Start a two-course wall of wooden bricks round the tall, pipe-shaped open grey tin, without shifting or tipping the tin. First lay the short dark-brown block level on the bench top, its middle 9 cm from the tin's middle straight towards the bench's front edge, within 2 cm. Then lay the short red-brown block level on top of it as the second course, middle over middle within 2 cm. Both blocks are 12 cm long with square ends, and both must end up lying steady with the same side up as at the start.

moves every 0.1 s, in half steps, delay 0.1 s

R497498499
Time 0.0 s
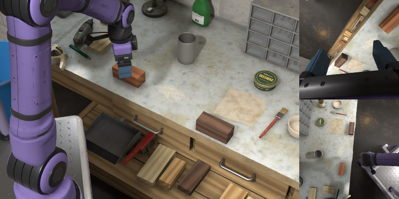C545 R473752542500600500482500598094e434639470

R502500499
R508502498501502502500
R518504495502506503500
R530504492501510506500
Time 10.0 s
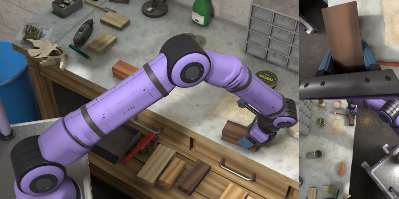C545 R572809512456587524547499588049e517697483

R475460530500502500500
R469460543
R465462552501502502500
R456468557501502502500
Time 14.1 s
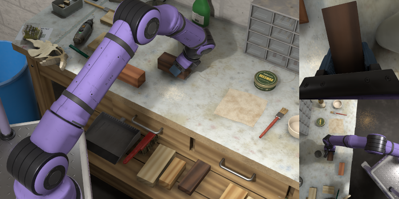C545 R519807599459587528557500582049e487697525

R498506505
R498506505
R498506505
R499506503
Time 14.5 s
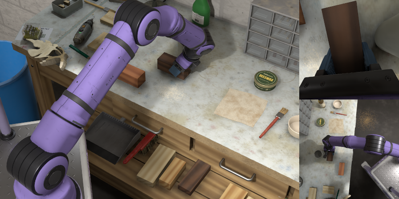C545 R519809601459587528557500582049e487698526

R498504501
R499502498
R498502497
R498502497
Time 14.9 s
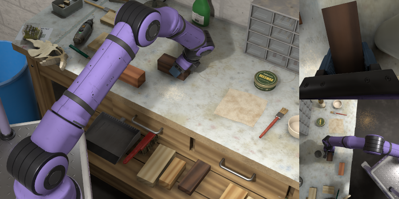C545 R519811601459587528557500582049e487700526

R497500499
R500500500
hold
R499502498
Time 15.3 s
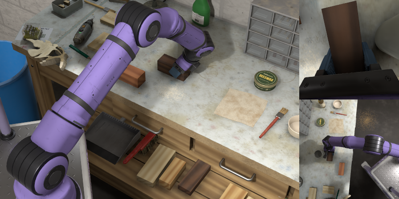C545 R519811601459587528557500582049e487700527

R497496499
hold
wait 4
R499498498500500500515
R499498498500500500512
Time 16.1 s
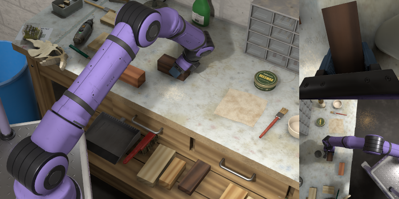C545 R519811601459587528557500582049e487700527

hold
hold
R499492498
R497482499
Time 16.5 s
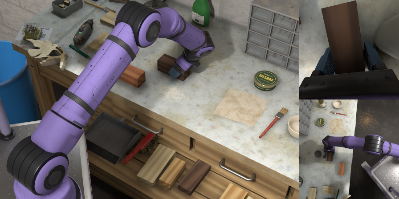C545 R519811601459587528557500582061e487701527

R497470499
R497458499
R499450498
R496448497
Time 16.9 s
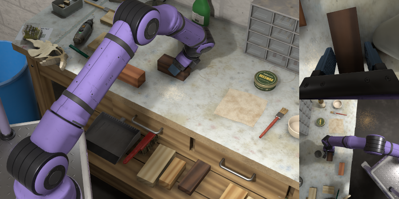C545 R519806601459587528557500582061e486697525

R497452499
R499464498
R499478498
hold
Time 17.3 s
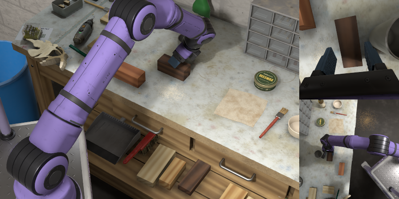C545 R519797601459587528557500582061e484692523

hold
hold
R489494497
R476490493
R458484491
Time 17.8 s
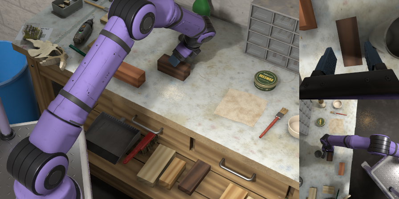C545 R519795601459587528557500582061e483691523

R446482489502500499503
R428482490
R416482490500500500508
R405484489
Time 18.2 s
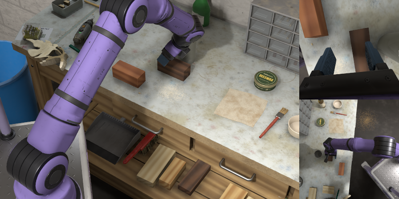C545 R507792599460587529557499582064e478683521

R395488488500500500506
R401494491
R408496494500500500505
R423502497
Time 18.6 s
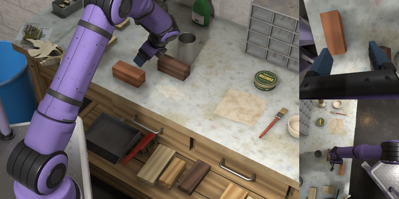C545 R486790597460587529557499582078e468674518

R432508497
R452508497
R468504500
R483502498
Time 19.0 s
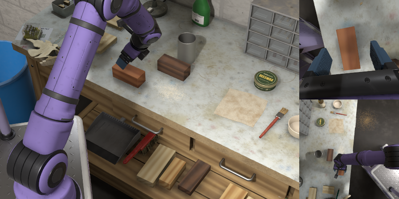C545 R472792597460587529557499582083e463671518

R495500498
hold
hold
R501504497
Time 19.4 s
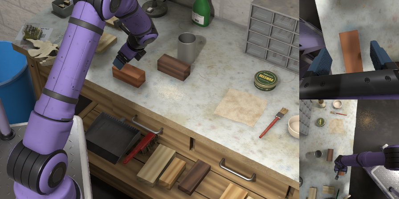C545 R470792597460587529557499582083e463671519

R505514497
R507526496e510516513
R508532493500500500496e512522516
R506540494
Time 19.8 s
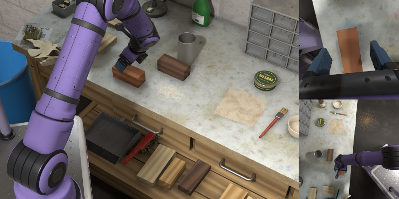C545 R472797597460587529557499582083e464673520

R508544493498500501500
R504544495498498501497
R500540496
R498532497
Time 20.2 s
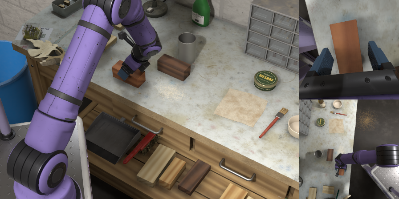C545 R473806596459587528557500582076e468679524

R499520498
R499508498
hold
hold
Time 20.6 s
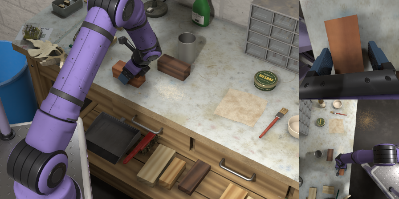C545 R473811596459587528557501582076e470683525

hold
R497498499500500500460
R497498499500500500460
R499498498500500500460
R499498498500500500460
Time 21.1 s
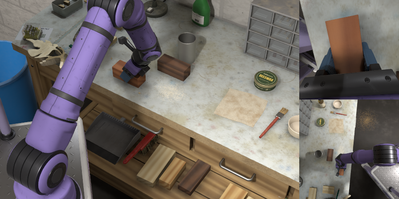C545 R473811596459587528557501582049e470683526

R499498498500500500490
R499498498500500500490
R499498498500500500490
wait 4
R497492499
R498486501
R502474499
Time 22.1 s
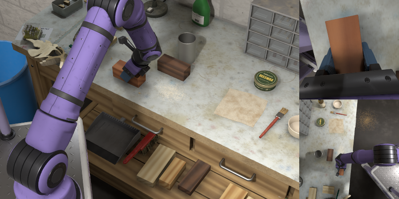C545 R473810596459587528557501582049e470682525

R505466497
R508454498
R513446502
R523444503502500499500
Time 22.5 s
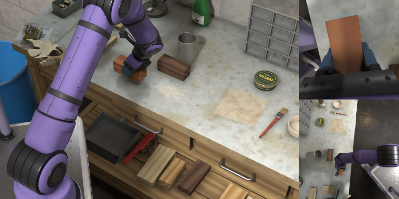C545 R474804596459587528557501582049e468678523

R531442503
R541450504
R552456507
R562466509
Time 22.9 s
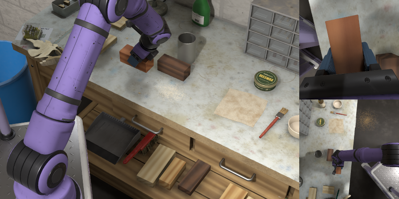C545 R483791597459587528557500582049e467674519

R565476510
R570484511
R569488512
R566498511
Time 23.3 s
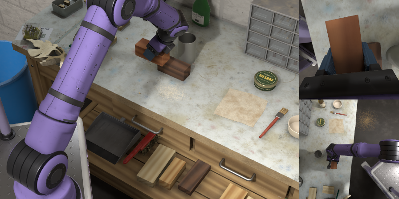C545 R498787600459587528557500582049e471677519

R560506510
R553514509
R546516509
R533518507
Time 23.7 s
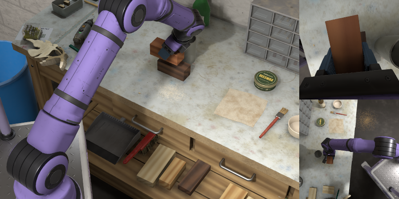C545 R510789602459587528557500582049e478684521

R528518505
R518514504
R509512500
R503504501
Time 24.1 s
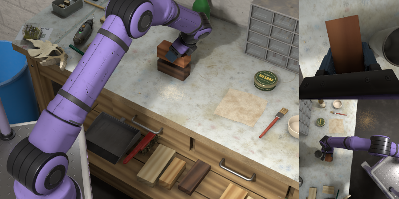C545 R516794603459587528557500582049e482690523

hold
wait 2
R496498497
R496500497
R496504497
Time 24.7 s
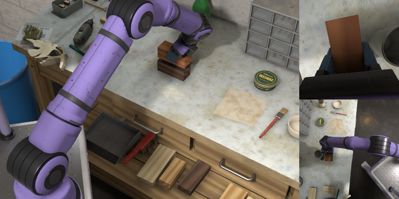C545 R516794604459587528557500582049e483691524

R499506498
R499506498
R498504497
R496504497
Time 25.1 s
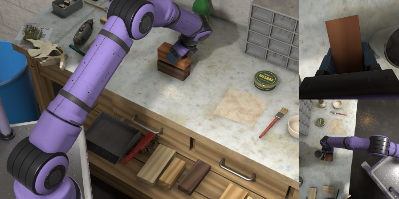C545 R516796604459587528557500582049e483692524

R498502497
R498500497
R498500497
R499500498
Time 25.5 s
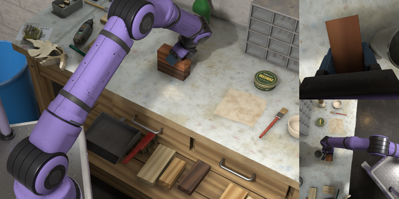C545 R516797603459587528557500582049e483692524

R499502498
R497502499
R499496498
hold
hold
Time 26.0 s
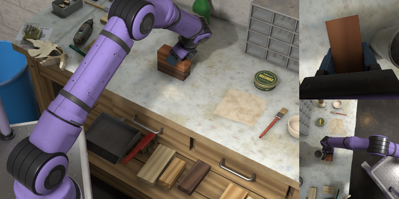C545 R516798603459587528557500582049e483692524

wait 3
R497496499500500500514
R497498499502500499512
hold
R498494497
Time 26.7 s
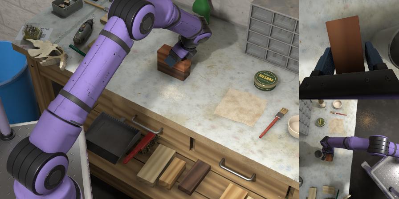C545 R516798603459587529557499582061e483692524

R497488499
R497476499
R497464499
R496448497
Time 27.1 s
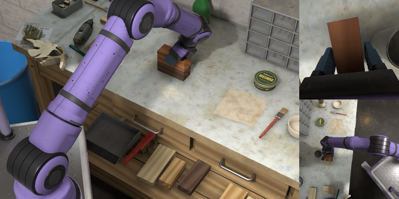C545 R516796603459587529557499582061e483691523

R495436496
R494428494
R493426492500500500509
R488424484
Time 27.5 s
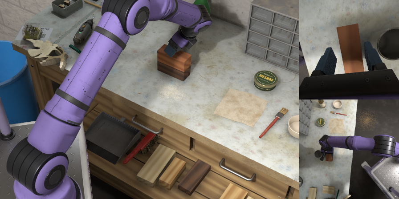C545 R515783603459587529557499582061e480684520

R484424472500500500509
R475432459
R464446447498500501508
R458462441
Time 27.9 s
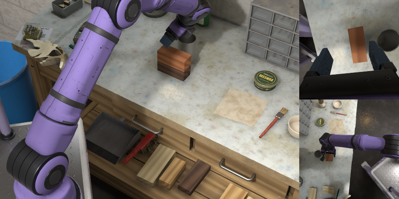C545 R512768597459587529557499582079e474673513

R456472438500500500507
R459482438
R461488442
R467494450
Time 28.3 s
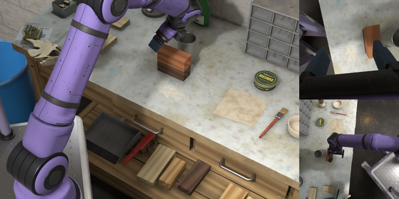C545 R503762585459587529557499582094e467662503

R472494458
R477494467
R480494477
R489498488
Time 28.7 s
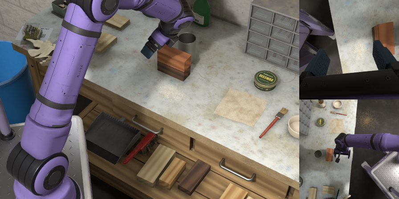C545 R497761575459587529557499582094e463656496

hold
hold
hold
hold
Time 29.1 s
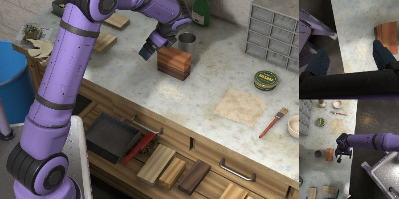C545 R496761574459587529557499582094e462655495

hold
hold
hold
hold
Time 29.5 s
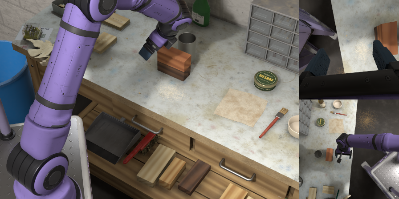C545 R496761574459587529557500582094e462655495

hold
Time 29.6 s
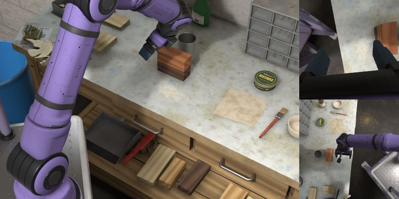C545 R496761574459587529557500582094e462655495

hold
hold
hold
hold
hold
hold
hold
hold
hold
hold
hold
R497498499
done
